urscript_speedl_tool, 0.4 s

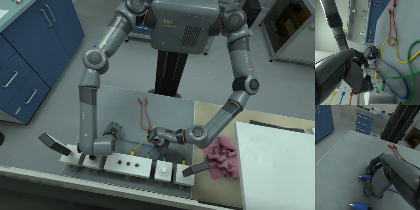R -202 793 278, -32 94 7, 36 5 93, 0, tips 16 33 106, 25 55 107, 6 44 72, -13 40 64. L 24 697 195, -58 70 -42, 75 26 -60, 11, tips 17 -27 107, 26 -66 109, 6 -44 75, -13 -40 66. Base. Camera 793, 6 86 50, 100 -7 0

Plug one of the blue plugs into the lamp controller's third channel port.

speedl(in_tool([0.020, -0.002, -0.054, 0.00, 0.00, 0.00]), a=5) # right
rq_move(254) # right
set_thumb([0.000, -0.014, 0.008]) # right
set_index([0.002, 0.011, 0.011]) # right
set_middle([0.000, 0.000, -0.012]) # right
set_ring([0.000, 0.000, -0.011]) # right
speedl(in_tool([0.000, 0.000, 0.000, 0.00, 0.00, 0.00]), a=5) # left
rq_move(224) # left
set_thumb([0.000, 0.000, 0.000]) # left
set_index([0.000, 0.000, 0.000]) # left
set_middle([0.000, 0.000, 0.000]) # left
set_ring([0.000, 0.000, 0.000]) # left
set_base([0.000, 0.000, 0.000])
